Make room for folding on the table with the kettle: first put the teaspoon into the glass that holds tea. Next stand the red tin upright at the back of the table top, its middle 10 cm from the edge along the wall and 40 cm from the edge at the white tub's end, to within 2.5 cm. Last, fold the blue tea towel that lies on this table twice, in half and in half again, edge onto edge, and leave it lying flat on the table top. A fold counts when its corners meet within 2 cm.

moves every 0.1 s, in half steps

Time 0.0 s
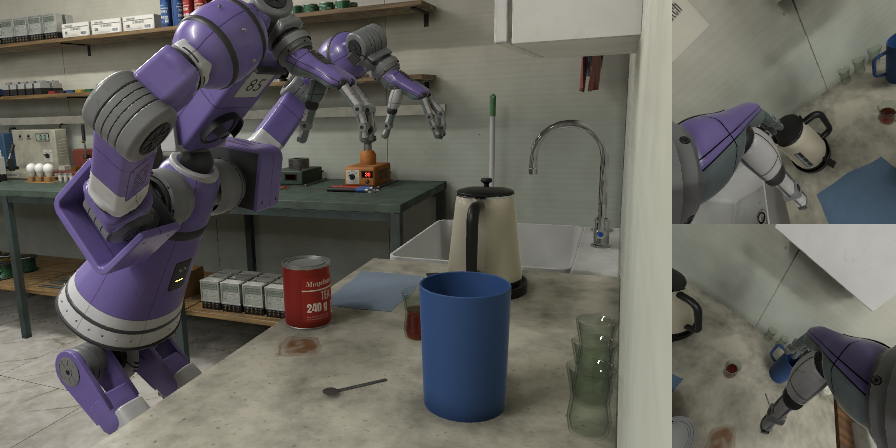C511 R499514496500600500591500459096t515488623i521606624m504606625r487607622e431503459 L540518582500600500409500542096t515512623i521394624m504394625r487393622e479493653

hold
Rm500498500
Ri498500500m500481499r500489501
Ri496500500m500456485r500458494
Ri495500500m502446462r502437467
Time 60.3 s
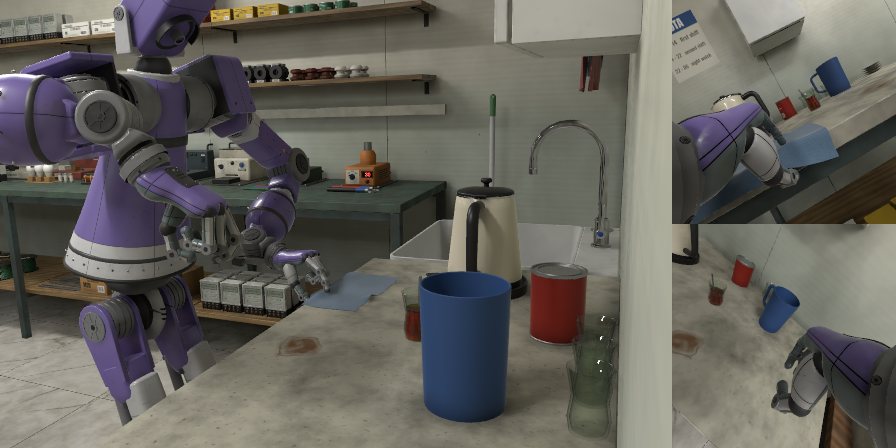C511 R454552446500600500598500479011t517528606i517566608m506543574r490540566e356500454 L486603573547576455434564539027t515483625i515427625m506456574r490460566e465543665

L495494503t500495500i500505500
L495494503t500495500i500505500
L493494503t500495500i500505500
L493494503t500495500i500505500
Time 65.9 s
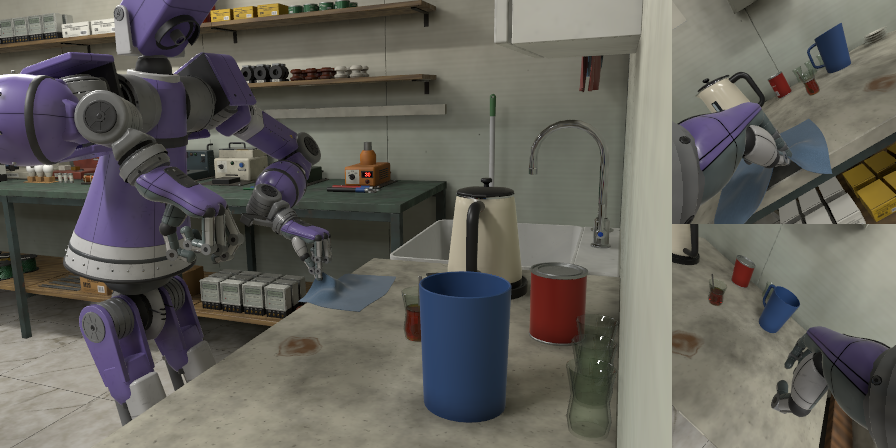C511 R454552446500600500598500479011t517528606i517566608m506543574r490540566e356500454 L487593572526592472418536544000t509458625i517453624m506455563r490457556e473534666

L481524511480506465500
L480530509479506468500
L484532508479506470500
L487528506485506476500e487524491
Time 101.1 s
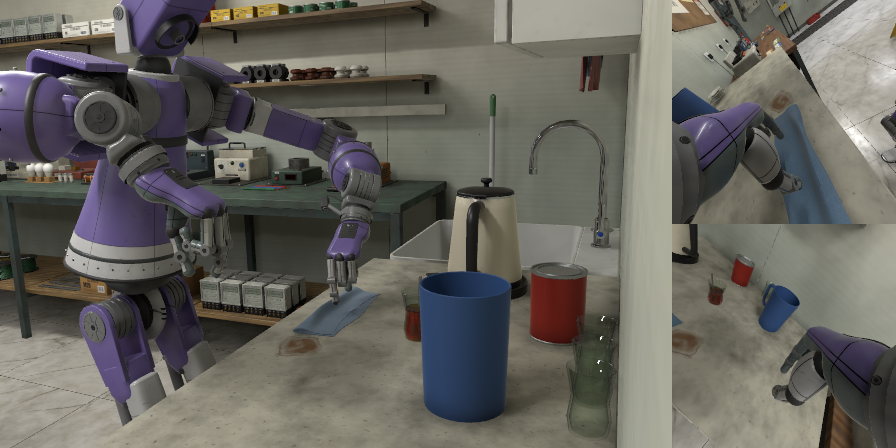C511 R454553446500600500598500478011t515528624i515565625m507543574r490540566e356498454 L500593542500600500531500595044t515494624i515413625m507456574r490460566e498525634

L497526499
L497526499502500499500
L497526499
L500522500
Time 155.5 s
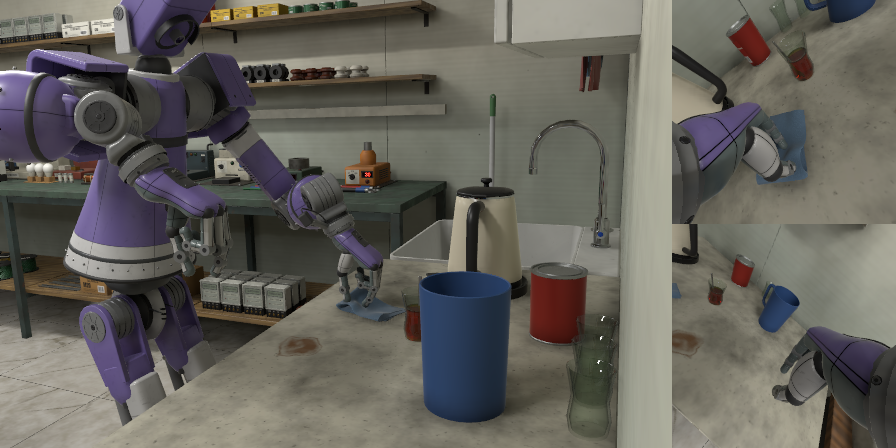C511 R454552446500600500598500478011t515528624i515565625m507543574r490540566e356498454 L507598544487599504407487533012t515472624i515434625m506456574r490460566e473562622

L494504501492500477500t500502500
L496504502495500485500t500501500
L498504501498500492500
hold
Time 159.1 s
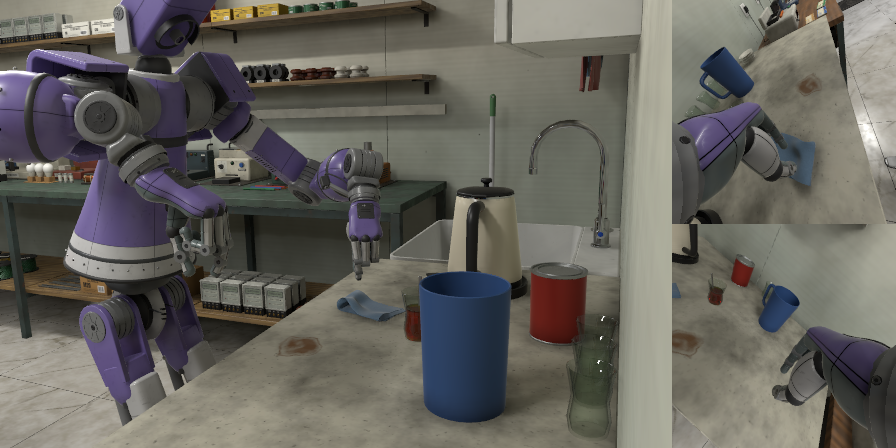C511 R454552446500600500598500478011t515528624i515565625m507543574r490540566e356498454 L508584550495600508497492600012t515472624i515434625m506456574r490460566e482550635

L500498509492536497500
L500496509492536497500
L499498507492534497500
L501498506492530497500
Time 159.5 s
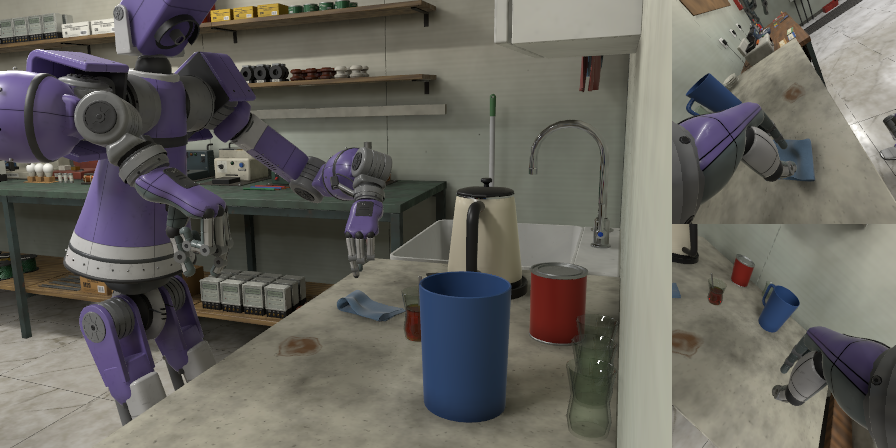C511 R454552446500600500598500478011t515528624i515565625m507543574r490540566e356498454 L508584552499600502522498597012t515472624i515434625m506456574r490460566e483548637

L501498506493524499500
L500498504496518500500
L500500504497512499500
L500500500
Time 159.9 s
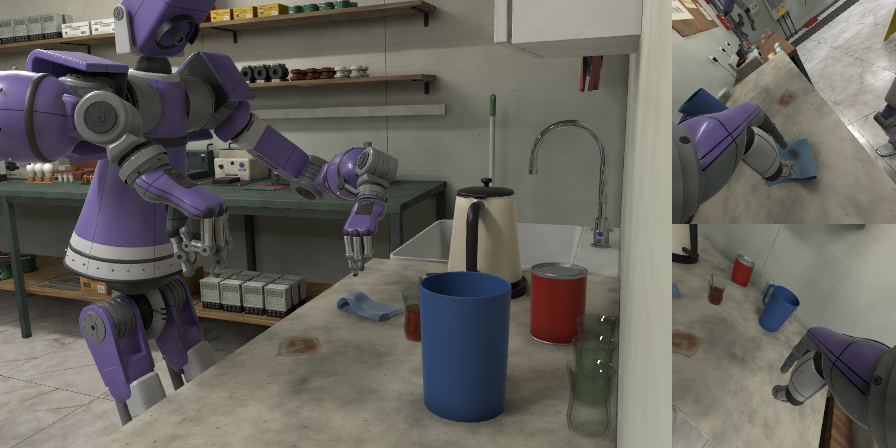C511 R454552446500600500598500478011t515528624i515565625m507543574r490540566e356498454 L508584552500600499533501594012t515472624i515434625m506456574r490460566e484548637

L500500500
hold
L502500499500498500500t500497500i500502500
L508502494500492500500t500496500i500504500
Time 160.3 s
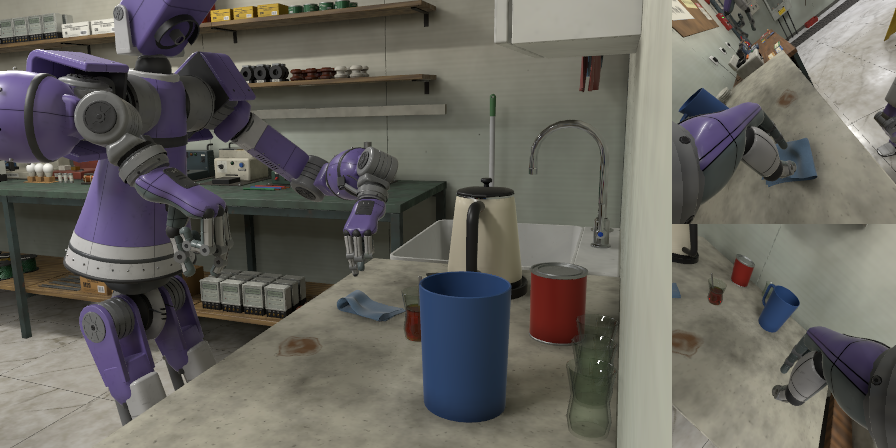C511 R454552446500600500598500478011t515528624i515565625m507543574r490540566e356498454 L509583552500600499532501595010t515471624i515435625m506456574r490460566e484548637

L517504490500486500500t500499500i500502500
L526504484501478502500t500495499i500505499m500500499r500500499
L534506478503472501500t500499500i500501500m500500501r499500500
L541506474502468499500t500494499i501505499m500500499r500500499
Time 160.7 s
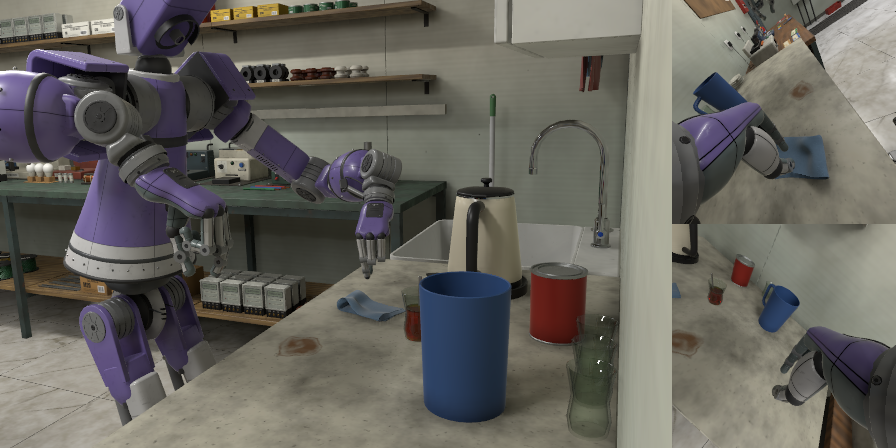C511 R454552446500600500598500478011t515528624i515565625m507543574r490540566e356498454 L514585548499600500516500599005t516467624i516438625m506457574r490460566e484548634

L543506474499468498500t501487496i502512496m500500497r500500497
L543508474499468498500t500498500i500502500m500499500r501500500
L541512474500470500500t499506502i499495502m500500502r500500502
L538522478500478500500m500500502r500500502
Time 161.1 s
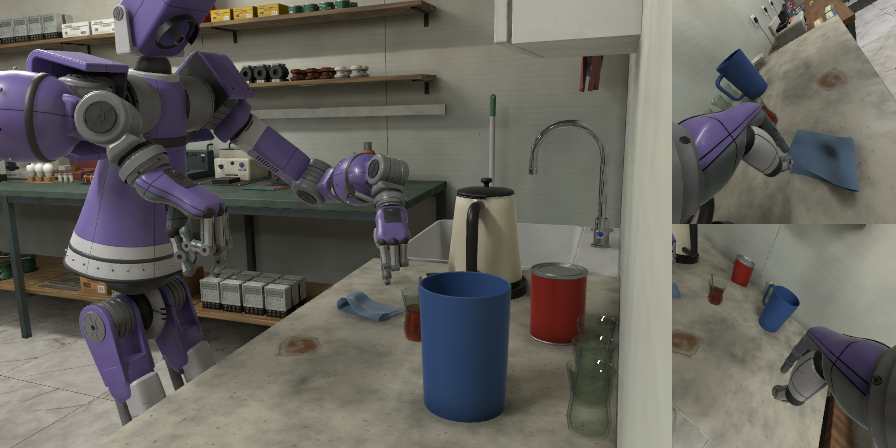C511 R454552446500600500598500478011t515528624i515565625m507543574r490540566e356498454 L523587543499600500494500600002t515466624i516440625m506456574r490460566e485549628

L534532482502486499500
L527536487501494497500
L517530490
L511518495
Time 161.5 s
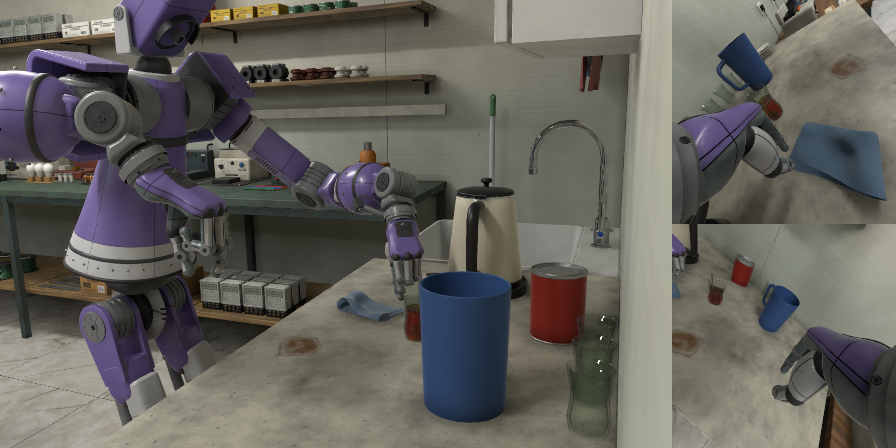C511 R454552446500600500598500478011t515528624i515565625m507543574r490540566e356498454 L528594540499600501490499599005t515468625i516439625m506456574r490460566e485550623

hold
hold
hold
L501508502498500501500
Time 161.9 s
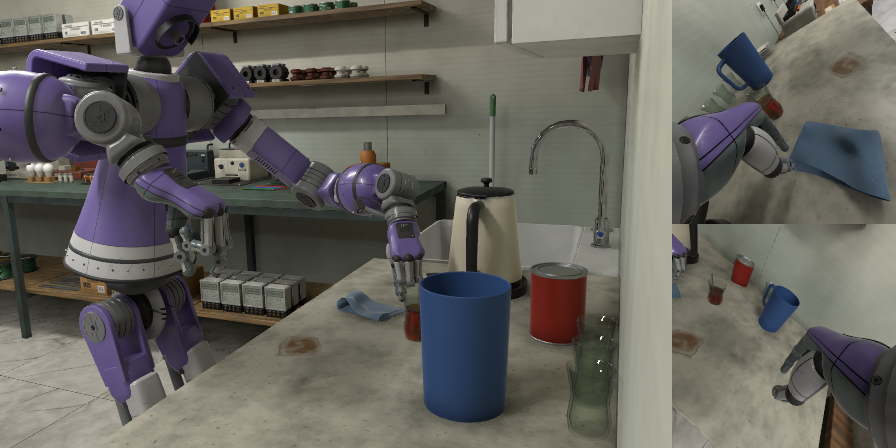C511 R454552446500600500598500478011t515528624i515565625m507543574r490540566e356498454 L529594540500600500490500599005t515468625i516439625m506456574r490460566e485551623

L501516502496500500500
L501520502496500500500
L502518504496498500500
L503518501496498500500
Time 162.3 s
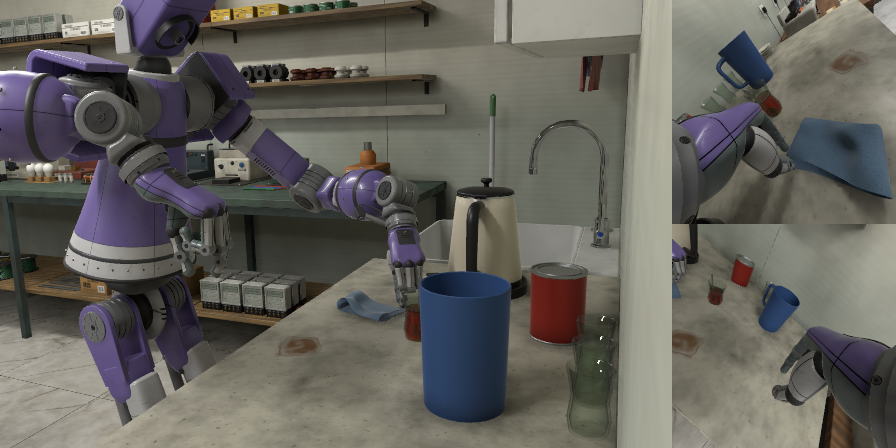C511 R454552446500600500598500478011t515528624i515565625m507543574r490540566e356498454 L529598541500600497489503599005t515468625i516439625m506456574r490460566e484552623

L501518502496500500500
L500510500497500499500
L501504502
hold
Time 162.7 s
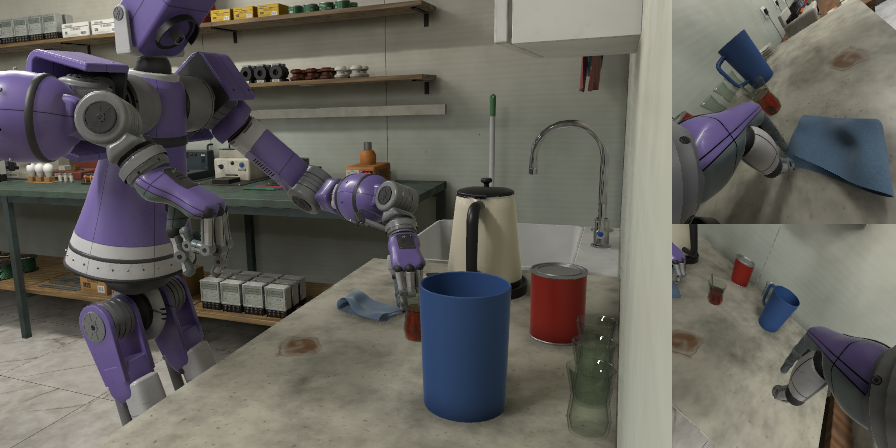C511 R454552446500600500598500478011t515528624i515565625m507543574r490540566e356498454 L529599541500600495489504599005t515468625i516439625m506456574r490460566e483553624

hold
hold
hold
hold
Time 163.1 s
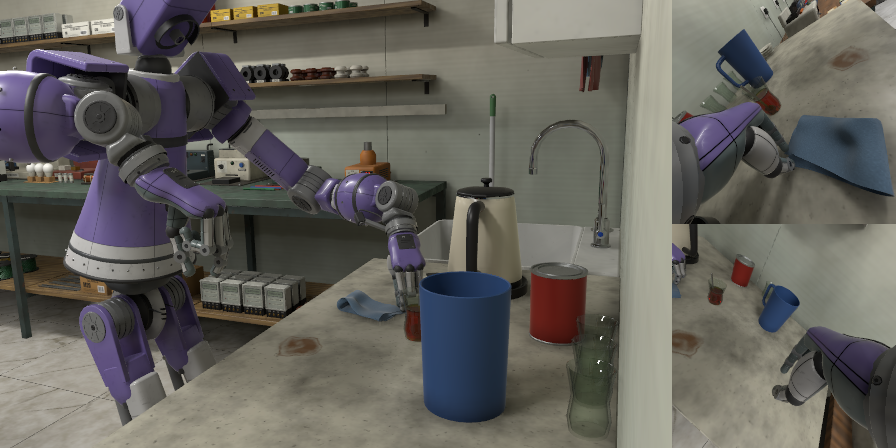C511 R454552446500600500598500478011t515528624i515565625m507543574r490540566e356498454 L529599541500600496489504599005t515468625i516439625m506456574r490460566e483553624

L500502500
hold
hold
hold
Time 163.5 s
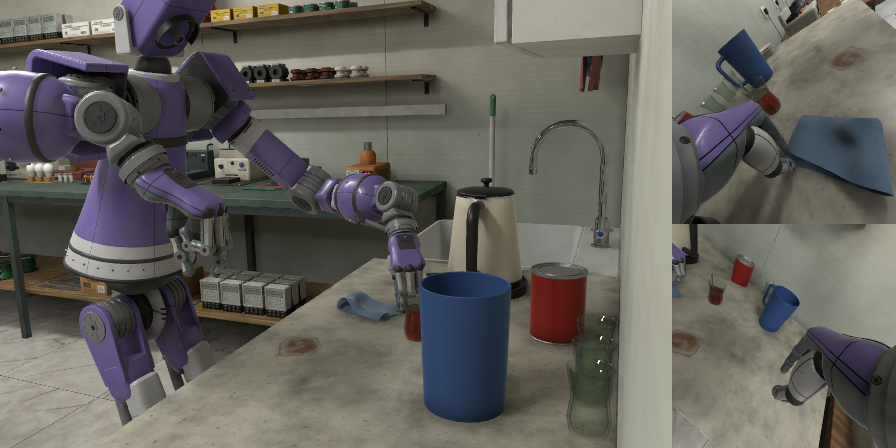C511 R454552446500600500598500478011t515528624i515565625m507543574r490540566e356498454 L529600541500600496489504599005t515468625i516439625m506456574r490460566e483553624

L501502502500494500500t500494500i500505500
L502502504500482500500t501490498i501508498m500500499r500500499
L501502506500472500500t502482494i503516494m500500497r500500497
L501502506500468500500t502479492i503519492
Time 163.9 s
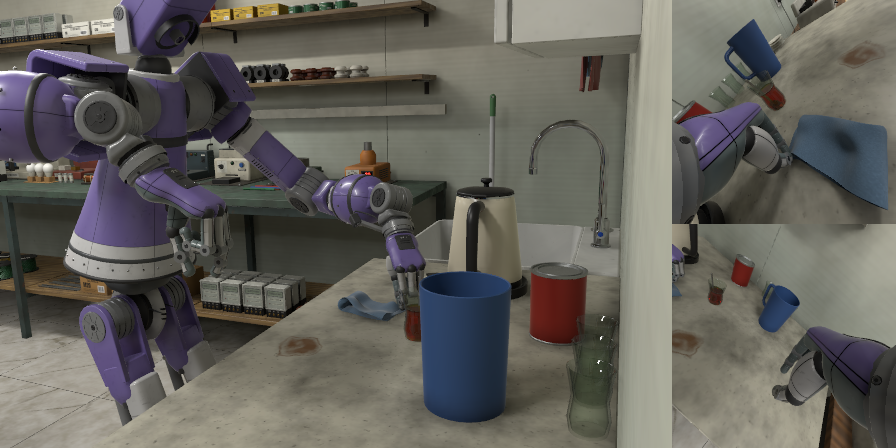C511 R454553446500600500598500478011t515528624i515565625m507543574r490540566e356498454 L529600542501600496475504597000t516458622i517448623m506456572r490460564e481554625

L501500506499468498500m500500497r500500497
L502500504499470498500m500500497r500500497
L501502502500478500500m500500497
Lt502487495i502512495m500500497r500500497
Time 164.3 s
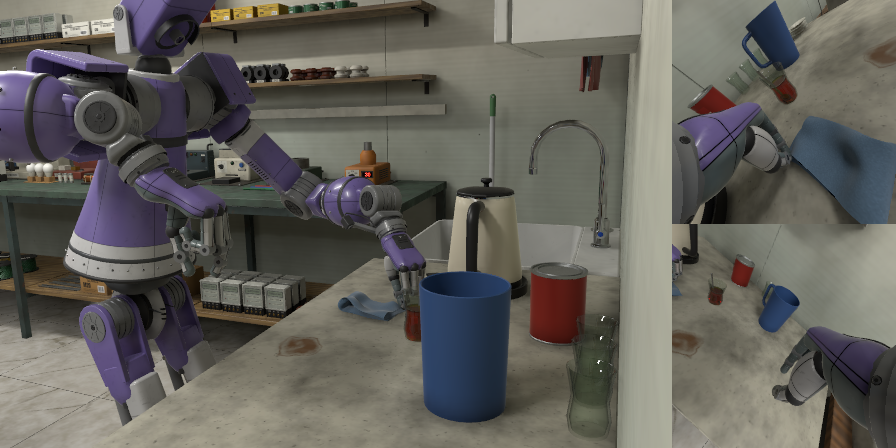C511 R454552446500600500598500478011t515528624i515565625m507543574r490540566e356498454 L530600542502600496458505591000t514458623i517448623m506456569r490460561e478557627

L500502500502496499500t502489496i502510496m500500497
L500502500t502491497i501508497m500500497r500499497
L499502498500500500500t502492497i501507497m500500497
L500502500t502493498i501505498m500500497r500499498
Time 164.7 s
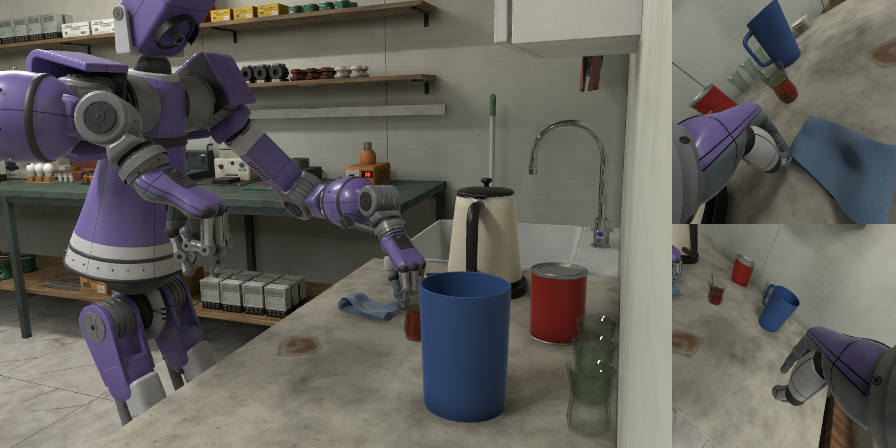C511 R454552446500600500598500478011t515528624i515565625m507543574r490540566e356498454 L530600542502600496457505590000t514458623i517448624m507456565r490459557e478557627

Lt502495498i501504498r500499499
Rt500493500i500507500 L500500500t501498499i500501499
Rt500488500i500512500 L500494500t501512502i499488502m500500504r500501504
Rt500484500i500517500 L500490500t500527502i498473502m500501505r500501505
